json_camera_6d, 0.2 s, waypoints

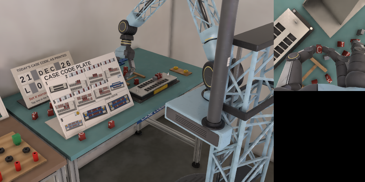R -84 -84 1720, -12 99 12, -99 -12 -4, 12, tips 0 -20 175, 30 107 170, 0 16 177, -30 108 170. Base. Camera 830, 0 -88 -48
{"arm": {"position": [-0.084, -0.084, 1.720], "rotation": [0.022, 0.124, -0.992, -0.993, -0.116, -0.037], "gripper": 0.012, "thumb": [0.000, -0.020, 0.175], "index": [0.030, 0.107, 0.170], "middle": [0.000, 0.016, 0.177], "ring": [-0.030, 0.108, 0.170]}, "base": [0.000, 0.000, 0.000]}

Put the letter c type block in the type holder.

{"arm": {"position": [0.037, -0.115, 1.719], "rotation": [0.575, 0.019, -0.818, -0.803, 0.205, -0.560], "gripper": 0.000, "thumb": [0.000, -0.008, 0.171], "index": [0.030, 0.108, 0.171], "middle": [0.000, 0.000, 0.171], "ring": [-0.030, 0.098, 0.175]}, "base": [-0.001, 0.000, 0.000]}
